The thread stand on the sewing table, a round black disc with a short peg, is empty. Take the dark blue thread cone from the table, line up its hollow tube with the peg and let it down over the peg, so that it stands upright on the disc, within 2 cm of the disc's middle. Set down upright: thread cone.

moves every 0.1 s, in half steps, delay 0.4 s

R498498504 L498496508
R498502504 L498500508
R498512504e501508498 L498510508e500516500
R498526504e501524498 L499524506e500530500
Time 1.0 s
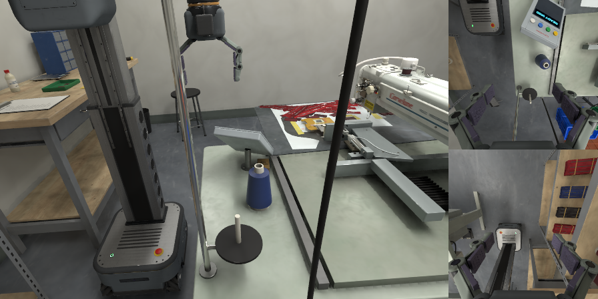C530 R325535331500600500400500497106e322504408 L490538392500600500600500503106e502471473

R498542504e499540497 L499542506e500544500
R497556501e501552498 L499556506e499564502
R497570501e500560500 L499570506e499584502
R497572501e500562500 L499570506e499586502
R498568504e500562500 L499566506e499576502
R498564504e500560500 L499562506e499572502
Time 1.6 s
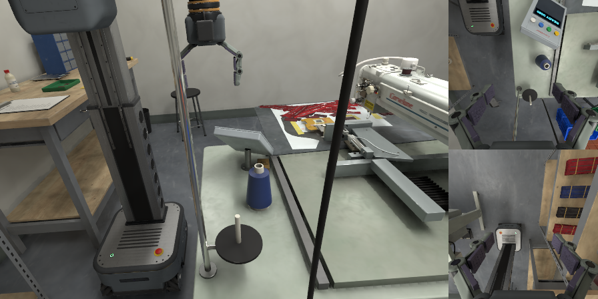C530 R325538331500600500400500497106e322507408 L490542393500600500600500503106e502475473

R498560504e501558498 L498558508e500566500
R498562504e501558498 L498560508e500570500
R498558504e501558498 L499556506e500564500
R498560504e501558498 L497560505e500568500
R498560504e501558498 L499558506e500566500
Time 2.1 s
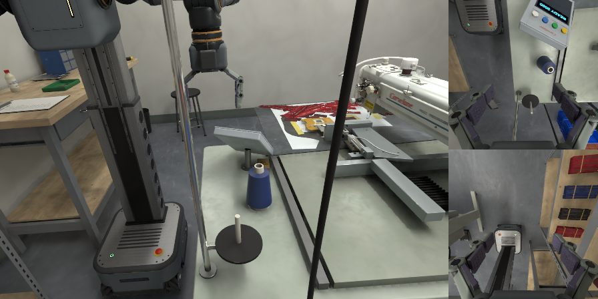C530 R325552331500600500400500497106e322520409 L490555392500600500600500503106e502489473

R496558503e499556497 L497556505e500562500
R496556503e499556497 L499554506e500556500
R496548503e500552496 L499546506e501546498
R498536504e500540496 L499534506e501534498
hold
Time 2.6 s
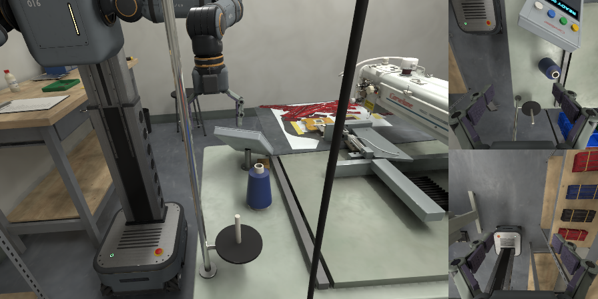C530 R325564331500600500400500497106e322532409 L490567393500600500600500503106e502502473

hold
L498500508
hold
hold
hold
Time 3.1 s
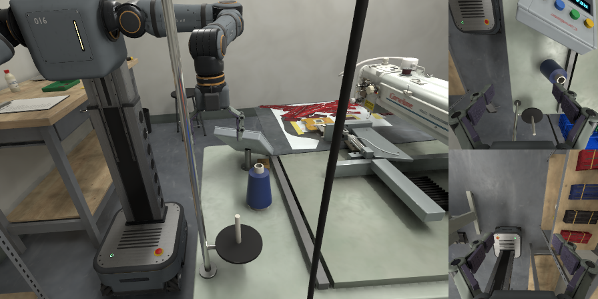C530 R324573331500600500400500497106e322542408 L490576392500600500600500503106e502510473

L504498505500490500500
L512498504500480500500
L525500499500460500500
L536504496500442500500
L541506494500426500500
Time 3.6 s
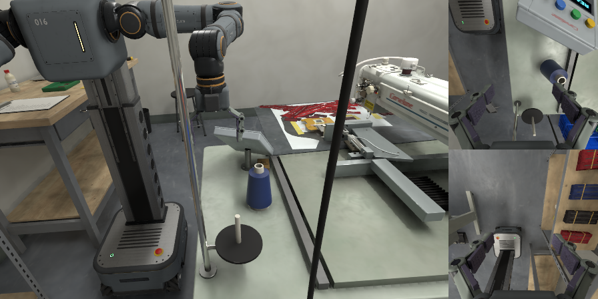C530 R325573331500600500400500497106e322542408 L490577393500600500600500503106e502510473

L544506493498418499500
R497498501 L542504493499416497500
L542502493501416498500
L540502492504416505500
L539504491510418512500
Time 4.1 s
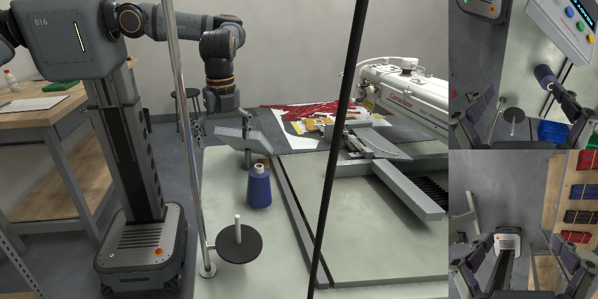C530 R325573331500600500400500497106e322542408 L496577391499600500594501535106e501519473

L536506492513418518500
L533508492515420523500
L531508491513422527500
L531506491511424531500
L531506491507424535500
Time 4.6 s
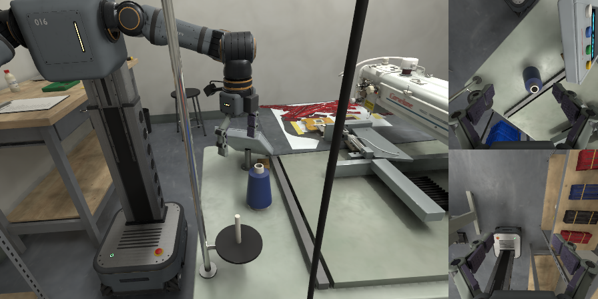C530 R324573331500600500400500497106e322542408 L505578389495600502559501580106e498529469

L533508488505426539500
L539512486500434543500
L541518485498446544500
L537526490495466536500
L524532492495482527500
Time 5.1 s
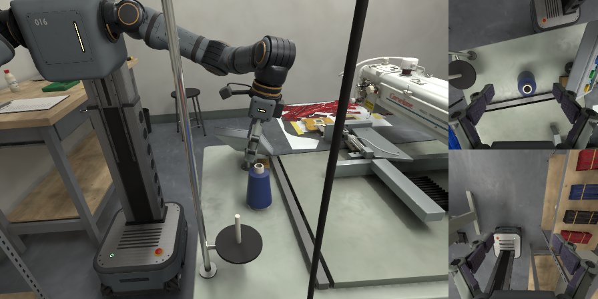C530 R324573331500600500400500497106e322542408 L512580386473596502510500599106e494536459

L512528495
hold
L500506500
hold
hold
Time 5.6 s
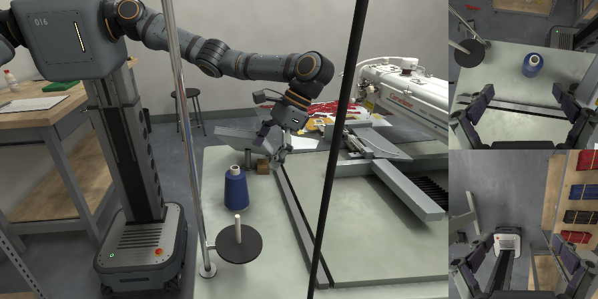C530 R325573331500600500400500497106e322542408 L520585383450586490480499598106e491534448

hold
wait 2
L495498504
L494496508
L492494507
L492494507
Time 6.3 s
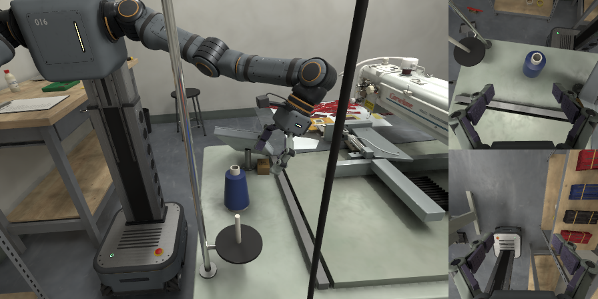C530 R324573331500600500400500497106e322542408 L520587383449585490480500598106e489533445

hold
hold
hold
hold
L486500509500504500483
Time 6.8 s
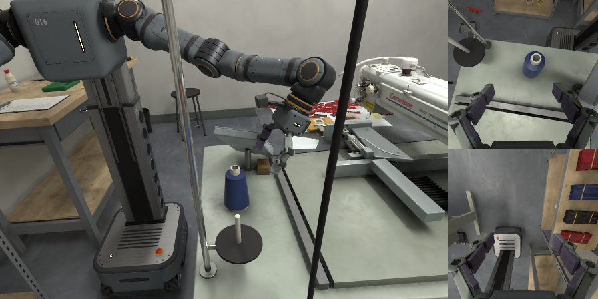C530 R325573331500600500400500497106e322542408 L520586383449586490480500598106e490534446

L474506511500510500500
L455518517500520500500
L442530520500530500500
L435542521499536502500
L436548519499536502500
L443554515499530502500
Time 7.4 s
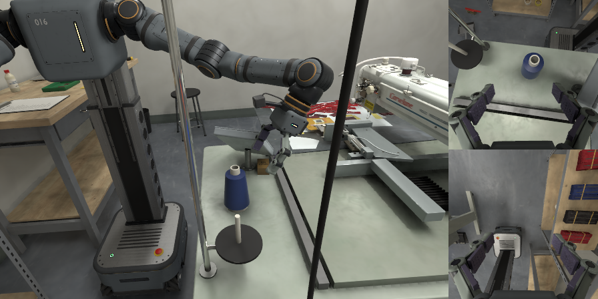C530 R325573331500600500400500497106e322542408 L518587384449586491483500599103e490535448

L451554513499522502500
L463548510
L473540509500506500460
L484526505500502500460
L489514503500500500460
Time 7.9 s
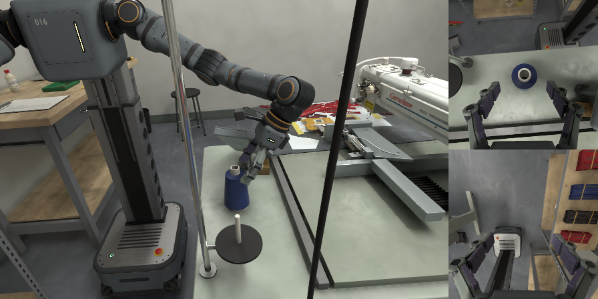C530 R324573331500600500400500497106e322542408 L507596387448585502505500600089e488542452

L494504503500500500460
L495500502500500500460
L496498503500500500460
L496498503500500500490
L496498503500500500490
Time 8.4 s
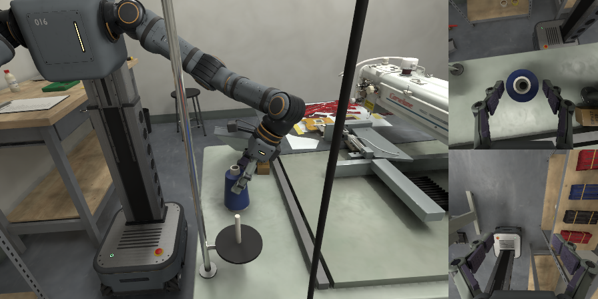C530 R325573331500600500400500497106e322542408 L503603388448585504509500600070e486546452

L496498503500500500490
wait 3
L498482504
L498462504
L500426504500494500500
L500392504500486500500
L500366500500474500500
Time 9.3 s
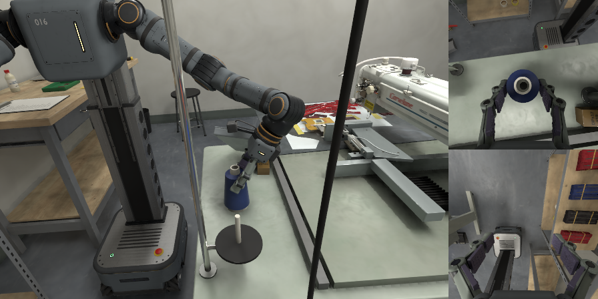C530 R324573331500600500400500497106e322542408 L503603388448585504509500600060e486546452

L497356494500464500500
L496360482499456502500
L493368469499452502500
L493378456499450502500
L493390444499450502500
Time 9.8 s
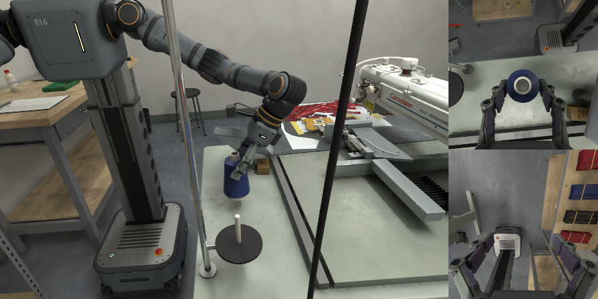C530 R325573331500600500400500497106e322542408 L503590387448586501503500600060e491541458

L494404429499448502500
L495416419499448502500
L496430403497448501500
L496442390498448499500
L497456375498450499500
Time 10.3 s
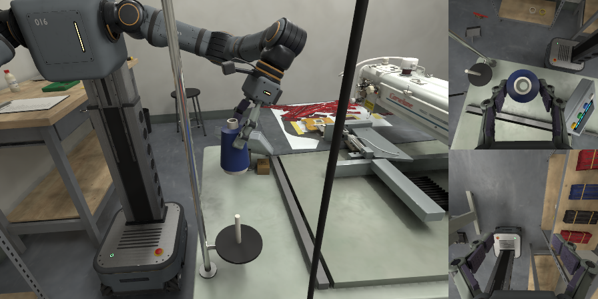C530 R324573331500600500400500497106e322542408 L502565381450586486472500596060e497530462

L496468365498454499500
L495484367498464499500
L492500376499476497500
L491516408
L492526442
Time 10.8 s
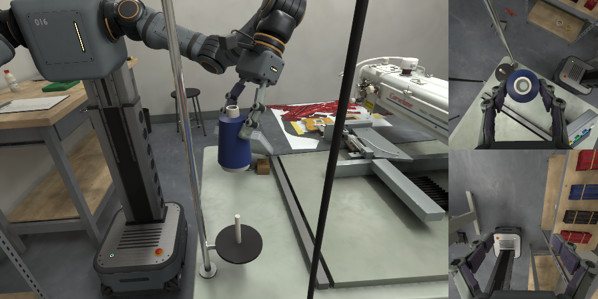C530 R325573331499600500400499497106e322542408 L503552362457585470441499581060e491532447

L493526474
L497518494
hold
hold
L496500503
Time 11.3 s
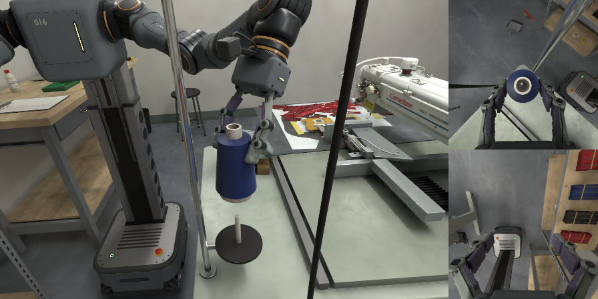C530 R324573331500600500400500497106e322542408 L502552339463585463429499570060e479525426

hold
hold
hold
L495504506
L495514506
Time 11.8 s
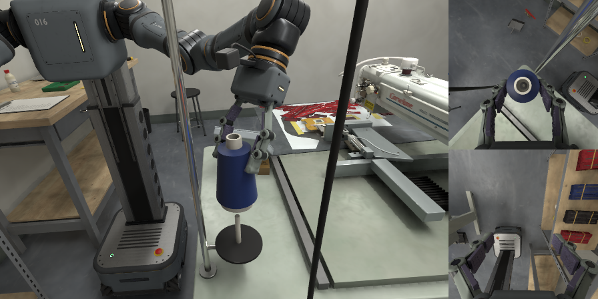C530 R325573331500600500400500497106e322542408 L502555338464585463428500570060e478526425

L495526506
L495534504
L495538504
L495540504
L497550505
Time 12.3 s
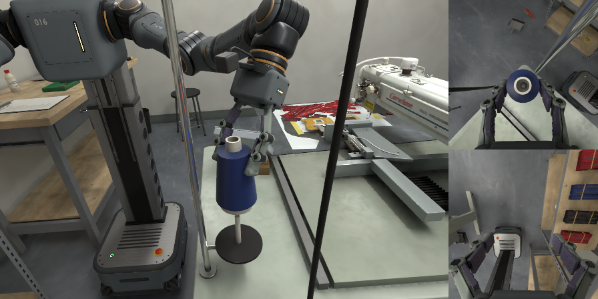C530 R324573331500600500400500497106e322542408 L502557338464585463428500570060e478526426

L497560505
L497570505
L495572504
L495566504
L495556504
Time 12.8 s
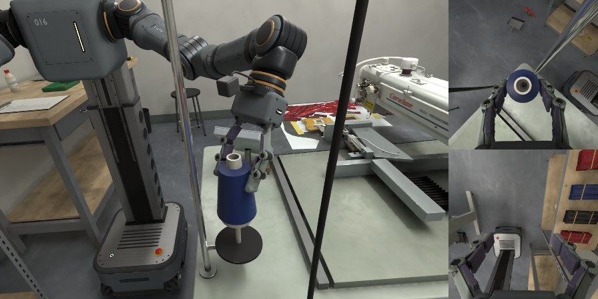C530 R325573331500600500400500497106e322542408 L502565338463585463429500570060e478530427

L495540504
L495526504
L497512505
hold
hold
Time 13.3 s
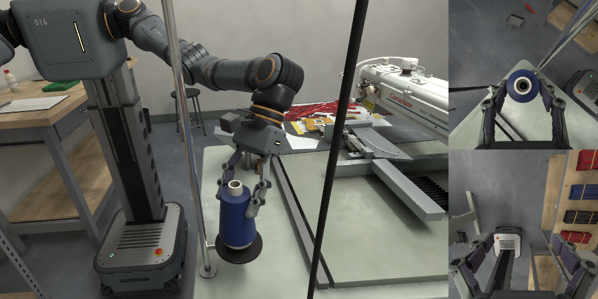C530 R325573331500600500400500497106e322542408 L501579338463585463429500570060e476533427

L498498504500498500500
hold
hold
L496500503500500500514
hold
hold
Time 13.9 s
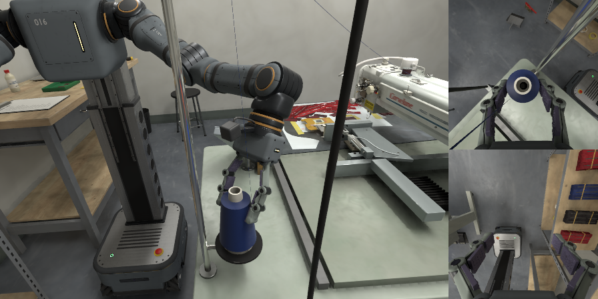C530 R324573331500600500400500497106e322542408 L501582338464585463428500570060e476534427

hold
L497494505
L498484508
L503470513
L509446518500496500500
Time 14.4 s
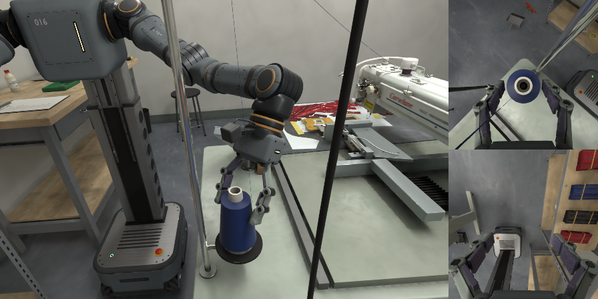C530 R325573331500600500400500497106e322542408 L501582338463585463428500570074e476534427

L516424526500494500500
L526408541500486500500
L535402554500478500500
L543408565500476500500
L547420570500478500500
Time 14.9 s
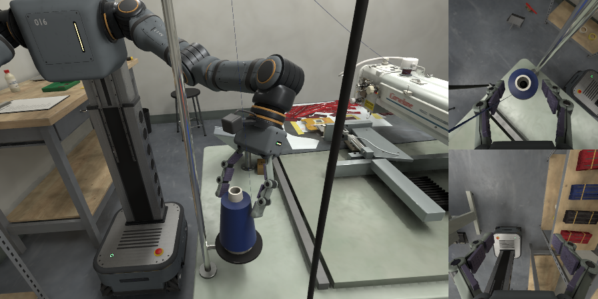C530 R324573331500600500400500497106e322542408 L503578339464585462428500569074e477534428

L541440560499484502500
L531460545
L515478528
hold
hold
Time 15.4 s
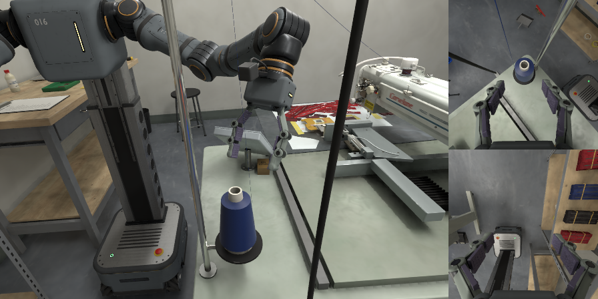C530 R324573331500600500400500497106e322542408 L511561349470585458419501559074e486534440

hold
hold
hold
hold
L500498504
hold
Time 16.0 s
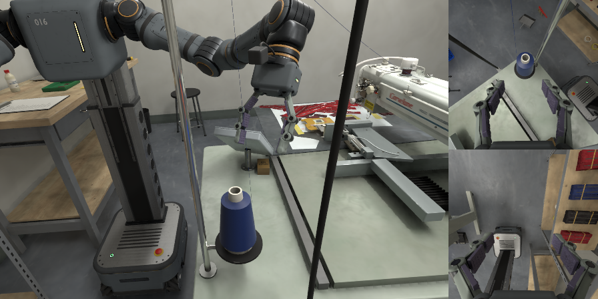C530 R324573331500600500400500497106e322542408 L514557353470585457417500556074e490533445

hold
hold
L498496504
hold
hold
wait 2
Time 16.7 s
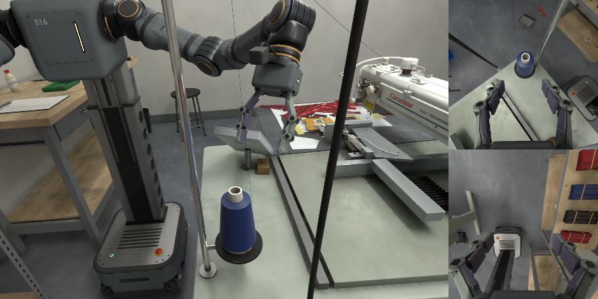C530 R324573331500600500400500497106e322542408 L514557354470585457417500556074e490533445

hold
hold
hold
hold
hold
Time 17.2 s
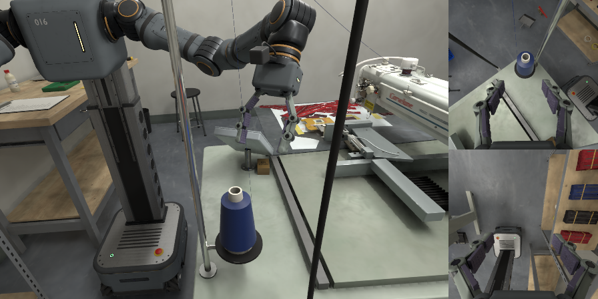C530 R324573331500600500400500497106e322542408 L514557354470585457417500556074e490532445

done
